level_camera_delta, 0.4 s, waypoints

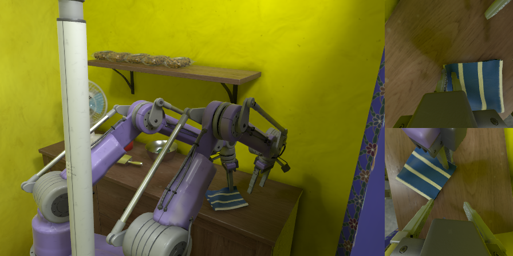R 276 637 1059, -18 97 15, 73 2 69, 75. L 182 688 1138, 14 99 3, 22 0 -97, 13. Camera 1508, 1 34 94, 100 -2 0

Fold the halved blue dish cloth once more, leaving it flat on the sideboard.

R516505536508476505505 L508501508500500501500
